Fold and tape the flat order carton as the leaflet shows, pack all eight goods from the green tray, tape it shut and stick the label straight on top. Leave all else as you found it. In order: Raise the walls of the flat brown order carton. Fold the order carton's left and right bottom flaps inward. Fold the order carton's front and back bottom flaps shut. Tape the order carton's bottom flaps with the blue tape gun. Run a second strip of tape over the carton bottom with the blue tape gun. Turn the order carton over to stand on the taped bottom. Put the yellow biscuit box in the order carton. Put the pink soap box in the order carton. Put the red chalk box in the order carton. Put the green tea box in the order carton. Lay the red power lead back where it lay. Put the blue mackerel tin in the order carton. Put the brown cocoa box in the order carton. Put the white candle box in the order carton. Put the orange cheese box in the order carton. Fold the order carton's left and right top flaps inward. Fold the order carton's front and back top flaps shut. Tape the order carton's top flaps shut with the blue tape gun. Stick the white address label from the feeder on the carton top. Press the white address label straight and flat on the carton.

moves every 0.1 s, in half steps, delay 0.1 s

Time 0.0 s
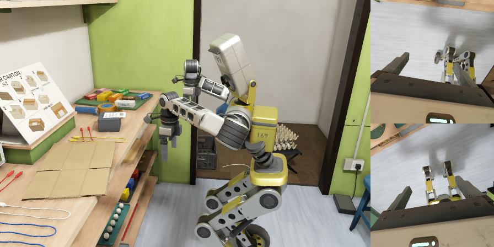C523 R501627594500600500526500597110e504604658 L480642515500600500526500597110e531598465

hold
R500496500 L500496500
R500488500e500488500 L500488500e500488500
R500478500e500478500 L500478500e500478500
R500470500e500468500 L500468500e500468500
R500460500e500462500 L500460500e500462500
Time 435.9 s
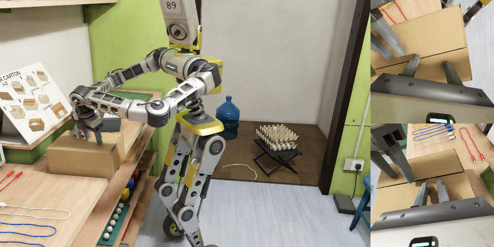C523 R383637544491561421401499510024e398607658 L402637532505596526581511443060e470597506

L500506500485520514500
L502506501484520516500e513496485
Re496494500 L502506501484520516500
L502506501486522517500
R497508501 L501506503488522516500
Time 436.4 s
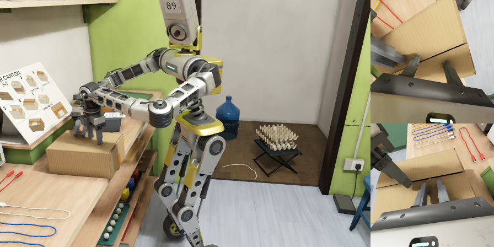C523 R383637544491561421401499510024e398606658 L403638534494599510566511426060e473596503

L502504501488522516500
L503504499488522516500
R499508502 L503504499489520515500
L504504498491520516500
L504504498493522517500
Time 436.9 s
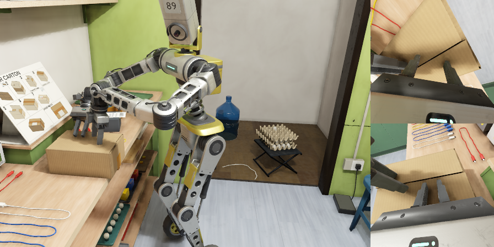C523 R383637543492561421401499510024e398606658 L404637535482598503550512414060e477596500

L504504498493522517500
L505504496491520516500
L505504496493520517500
L505504496493520517500
L505504496491520516500
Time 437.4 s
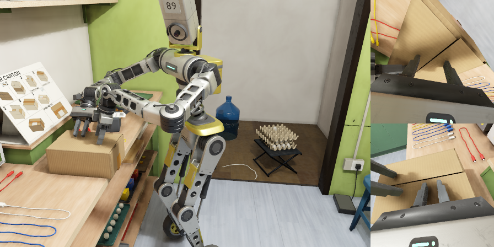C523 R383637543492561421401499510024e398606658 L406637535466594501531512406059e484598496

L505506496489520515500
L505506496491520516500
L505506496491520516500
L505506496491520516500
L505506496493518517500
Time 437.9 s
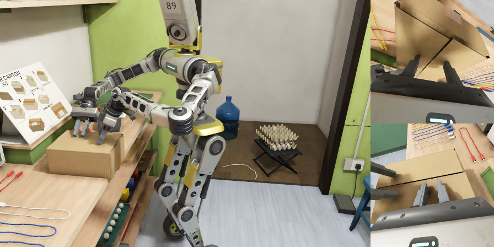C523 R383638543492561421401499510024e398606658 L407637535452588501511507401059e491598493

L505508496494518515500
L505508496494518515500
L505506496494516515500
L503508495495512513500
L501508494497506512500
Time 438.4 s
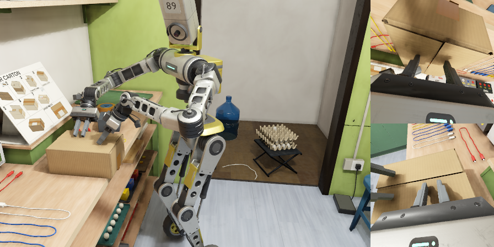C523 R383638543492561421401499510024e398606658 L409637535439579505493501400059e501600490

L500506496499502513500
L499506495499502513500
L499506495500502512500
L500504496501502510500
L500504496501502510500
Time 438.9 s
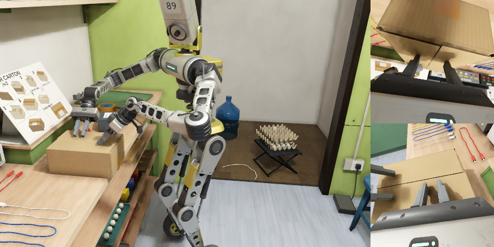C523 R383638543492561421401499510024e398606658 L409637535430571507491500400059e506601490

hold
hold
hold
R500500500500500500500
hold
hold
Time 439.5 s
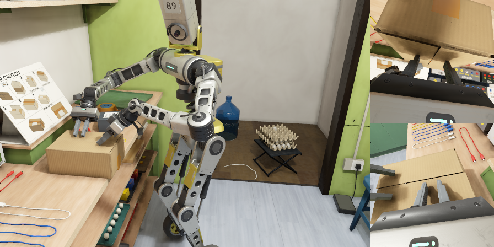C523 R383637543492561421401499510024e398606658 L409637535427568507490500401060e508602489

hold
R500500500500500500500
hold
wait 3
R498502499500500500532 L501510498
R499500502 L499512497
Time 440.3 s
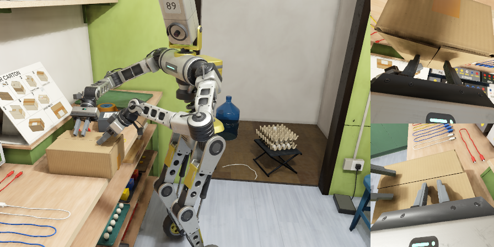C523 R383637543492560421401499510024e398606658 L409637535427568508490500401060e508602489

R500488507503500499500 L501516498
R502472513 L501518498
R502464517
R503468523500502500500
R499470534501506498500
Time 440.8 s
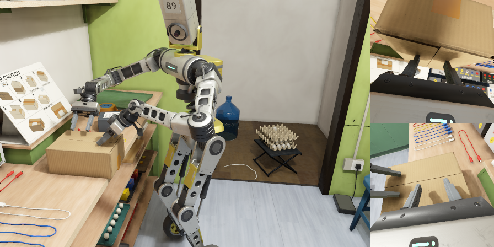C523 R384630548491561421401500511056e397603662 L409638535427568508490500401060e509602489

R493474544502508497500
R486478557503514495500
R479482569507520492500
R473484579508524491500
R470486584509528489500
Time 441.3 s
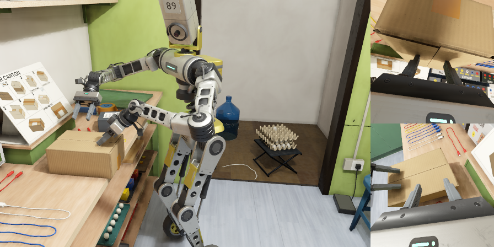C523 R379624565483565426404504526056e398599676 L409638535427568508490500401060e509602489

R470490589510530487500
R470494591510530487500
R472498588509528489500e520470562
R476502586508528491500
R480504583509528489500
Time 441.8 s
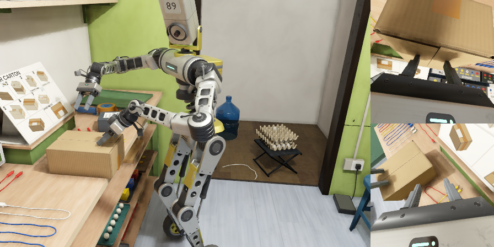C523 R372622589471573438416511553056e403592693 L409638535427568508490500401060e509602489

R483506582511530488500
R481504581511530488500
R483504582510532487500
R485506582510534487500
R485508582510534487500
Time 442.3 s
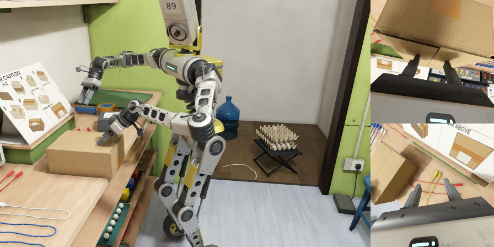C523 R368623612464582455437514576056e410586705 L409638535427568508490500401060e509602489

R486508580510532487500
R488506581511532488500
R489506579511532488500
R489506579509530489500
R487506578509528489500
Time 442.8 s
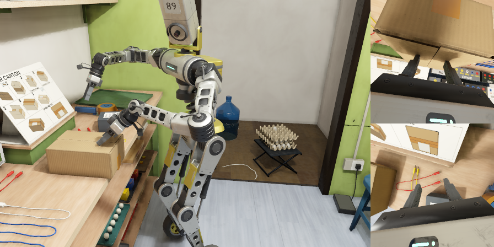C523 R365625635463589474464512593056e418581713 L409638535427568508490500401060e509602489

R487506578509526489500
R488510576508524491500
R489512575507522492500
R490518573507520492500
R489526572507520492500
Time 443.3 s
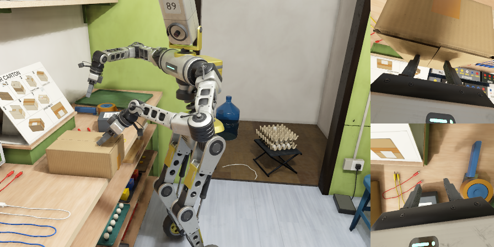C523 R362627654466593487485508598056e424576718 L409638535427568508490500401060e509602489

R488532569507518492500
R490534566506518494500
R492538562506516494500
R492540558505514496500
R494540554503512495500
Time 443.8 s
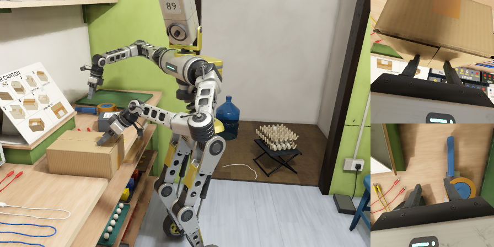C523 R360638674471596498503503600056e429573721 L409638535427568508490500401060e509602489

R493538552503512495500
R495534545505510496500
R496528539504508498500
R498516524503506499500
hold
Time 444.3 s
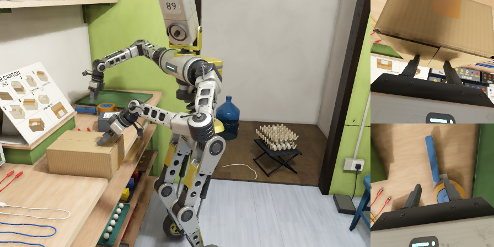C523 R359646685474597503511500599056e430572722 L409638535427568508490500401060e509602489

hold
hold
R498512503498502499490
R497524510
R495532513501502498500
R496536511501502498500
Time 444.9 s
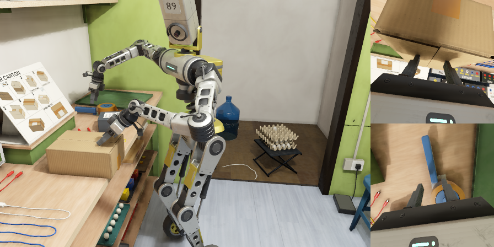C523 R358648686474597503513501599046e430572722 L409638535427568508490500401060e509602489

R493540508
R490542506500502500500
R489542503
R489540503
R490534501
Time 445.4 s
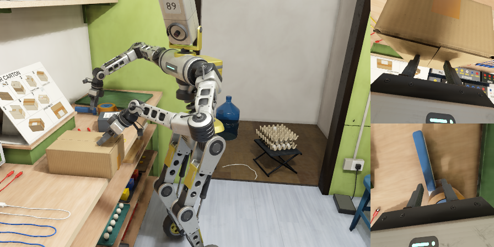C523 R356660688475597503514500599046e426577719 L409638535427568508490500401060e509602489

R493526500
R496516500
hold
hold
hold
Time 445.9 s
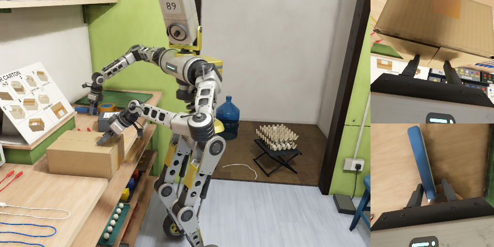C523 R355665689475597503514500599046e425579718 L409638535427568508490500401060e509602489

R500500500500500500460
R498500499500500500460
R498500499500500500462
hold
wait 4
R500484500
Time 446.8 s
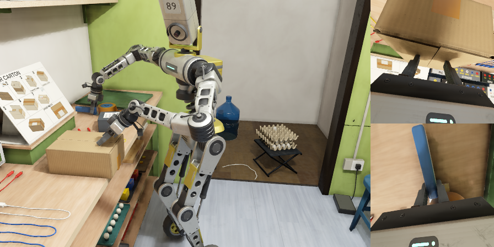C523 R355665689475597504514500599022e425579718 L409638535427568508490500401060e509602489

R501466498
R501450498
R502440497500498500500
R506432494499496502500
R508430491498496503500
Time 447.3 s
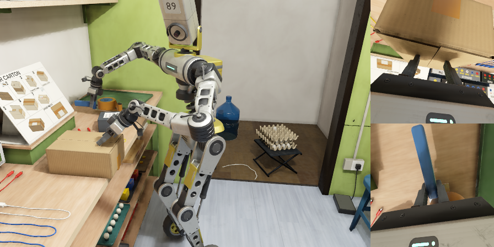C523 R355654688473596503513501599022e427575720 L409638535427568508490500401060e509602489

R508430486497494505500
R508430482496492507500e525484512
R510426471493490508500
R512426459492488509500
R513426445492486514500
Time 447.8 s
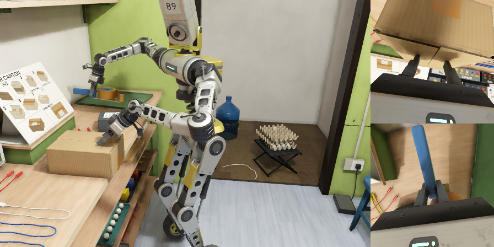C523 R358634683466594496506506600022e435569724 L409638535427568508490500401060e508602489

R516426433490484517500
R515426421489480519500
R514426411488478521500
R513428408487478523500
R513432408487478523500
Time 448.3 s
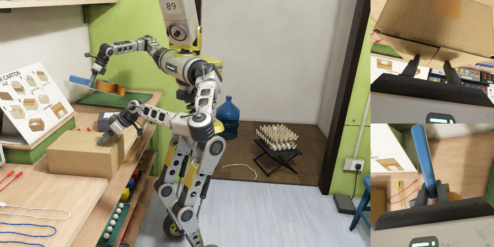C523 R362614662451585480486515598022e439567725 L409638535427568508490500401060e508602489

R512438410488478521500
R510440411489480519500
R509444413489480519500
R507446412488480521500
R508450410488480521500
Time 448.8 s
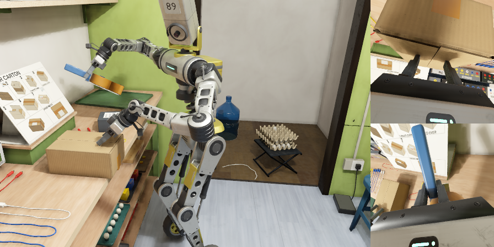C523 R365596635440568458461521590022e430572721 L409638535427568508490500401060e508602489

R508452410489480519500
R507454412489480519500e447522465
R505456415489482519500
R504462417489482519500e449518457
R503466419490482517500
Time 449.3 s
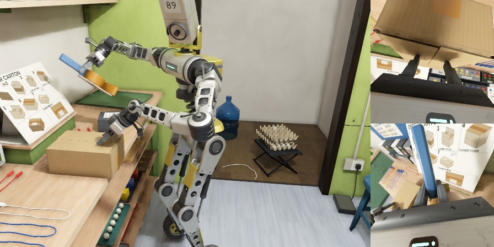C523 R366584611438551440442521579022e415578711 L409638535427568508490500401060e509602489

R503468423490484517500
R504472429491484516500
R503476435492486514500
R500478440494488515500
R499484449495488513500
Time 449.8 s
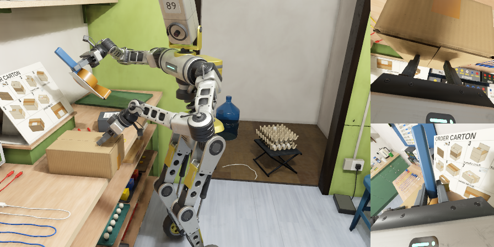C523 R367578594440537429430518569022e407583701 L409638535427568508490500401060e509602489

R501488459495490509500
R502492476
R502496492499498502500
R500498500
hold
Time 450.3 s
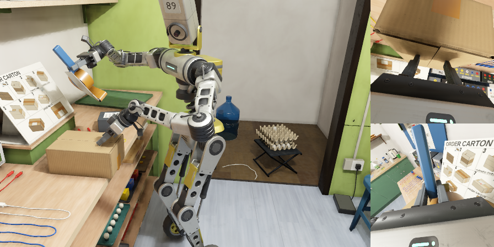C523 R367575586442531424425516564022e403585695 L409638535427568508490500401060e509602489

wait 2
R501500498
R502500492502496501500e498492499
R505500480501490505500
R510498467499484509500e493492492
R515498453497478512500e491490488
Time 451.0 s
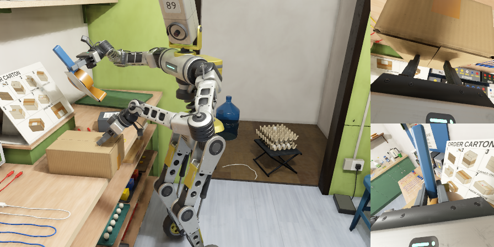C523 R367575585444530422422514561022e402585694 L409638535427568508490500401060e509602489

R519496444495472516500e488490484
R521494439494468518500e486488480
R524492433493466521500e484486475
R524486433489466524500e484482472
R523484435485466526500
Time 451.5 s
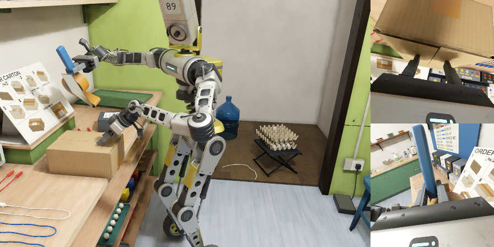C523 R373574567466516407406502534022e398581687 L409638535427568508490500401060e509602489

R520480440484466528500
R512474447481470528500
R504470461478478526500
R496472475481486521500e492458474 Le498502503
R491474483486490517500
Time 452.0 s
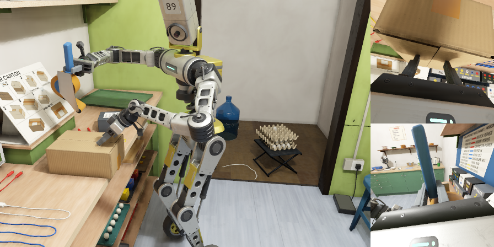C523 R377568553491493401402481510022e394574678 L409638535427568508490500401060e509602489

R485472489487494515500e498450480
R485476494488496514500e499456481
R483474497488498514500e502460485
R483474502489500512500e503466488
R485478503491502508500e503474490
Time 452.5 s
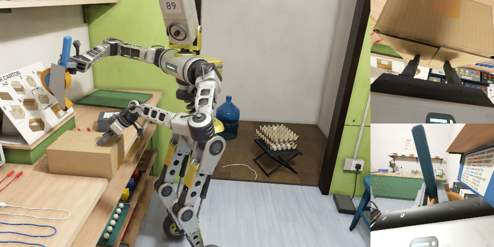C523 R373561551497480402405469509022e394562674 L409638535427568508490500401060e509602489

R487482502493502508500
R493490500
Re501494498
hold
R501500498499500502500
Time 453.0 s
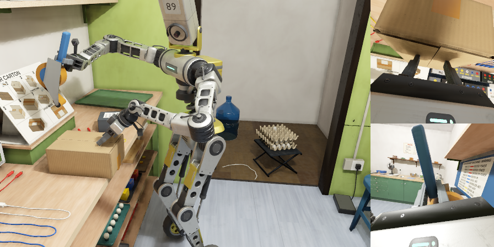C523 R371558552497476403406466511022e395560673 L409638535427568508490500401060e509603489

hold
R498502496
R491508488498500499500
R482520476499500497500
R474530469499500495500
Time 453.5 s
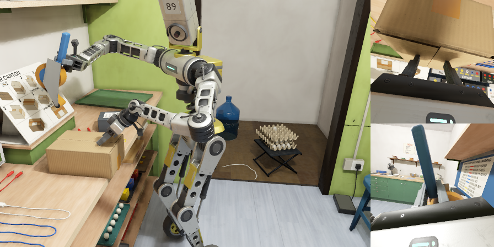C523 R370559551497475403406467511022e394560671 L409638535427568508490500401060e509603489

R470538464500500493500
R465548464498500492500e490518448
R462554466499502490500
R461556471499502490500
R463556476499500490500
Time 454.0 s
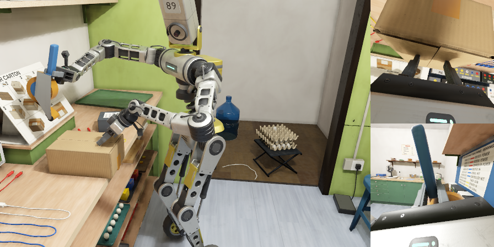C523 R360572541495474403404475511022e391568656 L409638535427568508490500401060e509602490

R467556481499500490500
R471552486501502491500
R477542492500502493500
R484528495499500495500
R492514498
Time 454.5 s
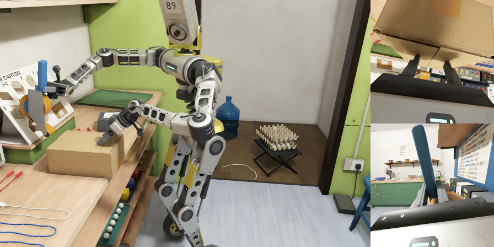C523 R353585537493474404402483512022e391575649 L409638535427568508490500401060e509602490

hold
hold
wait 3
R500498500500500500500
hold
hold
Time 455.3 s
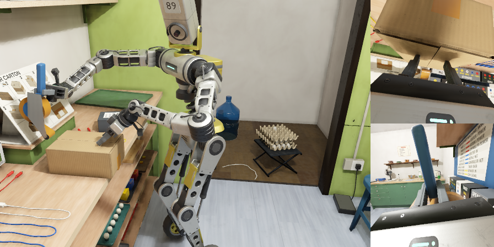C523 R352587537493474404402485512022e391576648 L409638535427568508490500401060e509602490

R497506501500500500500
R494514503499500497500
R494522503499500495500
R492526502499500495500
R495530501500500496500e502510489
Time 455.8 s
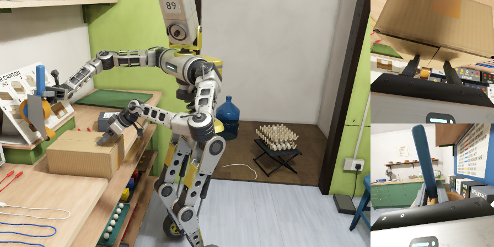C523 R351591538492474404401488512022e391579647 L409638535427568508490500401060e509602490

R495532501
R497532501499500497500
R498534499499500497500
R498530499
R501528498500500500500
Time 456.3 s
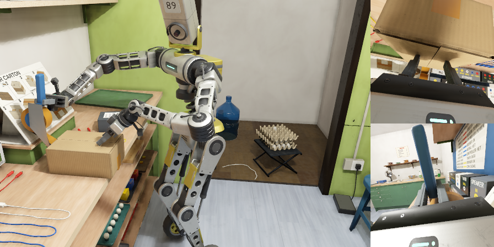C523 R350600538491474404401491512022e392583644 L409638535427568508490500401060e509602490

R505522499
R508516498
R508508498
R508504498
R507500500
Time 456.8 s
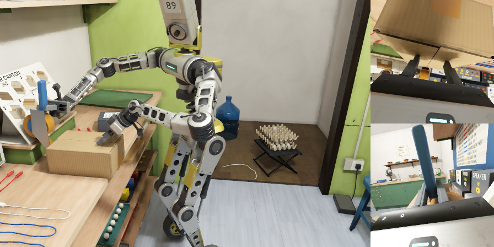C523 R352604538491474404401491512022e392586644 L409638535427568508490500401060e509602490

R507498500
hold
hold
R502498497
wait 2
R505498499
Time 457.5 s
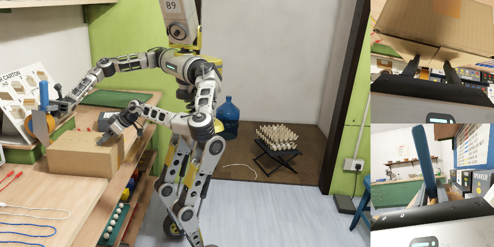C523 R353605538491474404401490512022e392586645 L409638535427568508490500401060e509602490

R508498498
R508498498
R506494497
R505488496
R504482498
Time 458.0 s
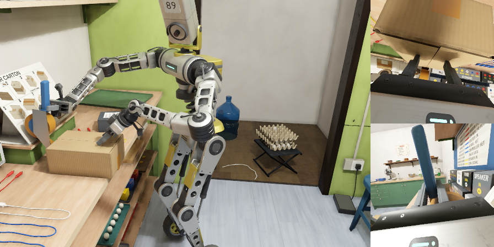C523 R354604538491474404401488512022e392585646 L409638535427568508490500401060e509602490

R504478498
R504474498
R504472498e497480505
R504472498
R504474498
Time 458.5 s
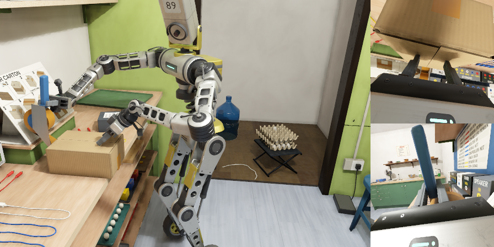C523 R354598538491474404401489512022e391581647 L409638535427568508490500401060e509602490

R503474499
R504476498
R506478497
R508482498499500497500
R511486497500500500500
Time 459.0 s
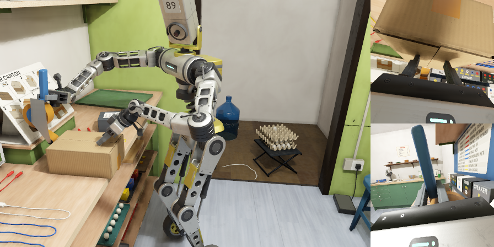C523 R354592538491474404401488512022e391579649 L409638535427568508490500401060e509602490

R514488496499500502500
R515490497500500504500
R520492498501498505500
R523496497500500507500
R528500495500500507500e499498506
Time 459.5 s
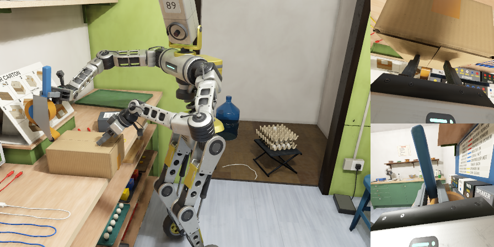C523 R358589537493474404402484512022e391577651 L409638535427568508490500401060e509602490

R533502496500500507500
R540504495501500510500
R542506494502500513500
R542506494502500513500
R541506493500498512500
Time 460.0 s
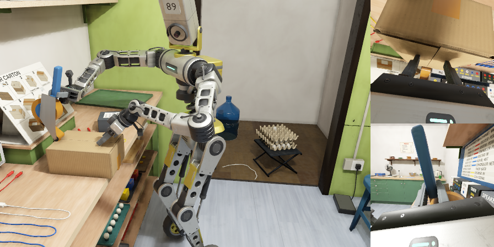C523 R368589536495475403404475512022e391578653 L409638535427568508490500401060e509603489

R525504496500498507500
hold
hold
hold
R518504497501500503500e500500500
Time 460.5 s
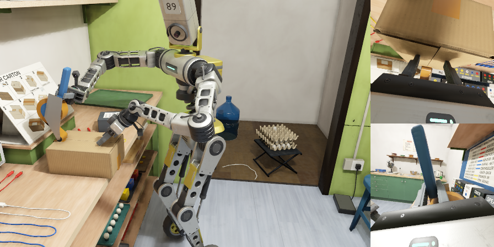C523 R373589536497475403406469511022e391579654 L409638535427568508490500401060e509603489

R535506495501500505500
R544506495500500507500
R544508495500500507500
R543508493500500507500
R543508493501500505500e501508498
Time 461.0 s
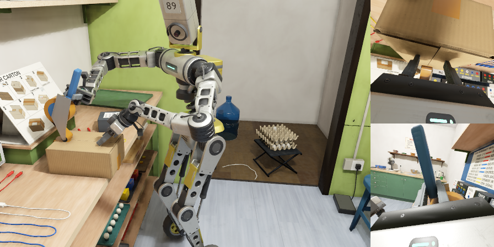C523 R383590535499475403408462511022e391580656 L409638535427568508490500401060e509602490

R543506493501500505500
R541506493501500503500
R538506494501500503500
R538506494
R538506494501498503500
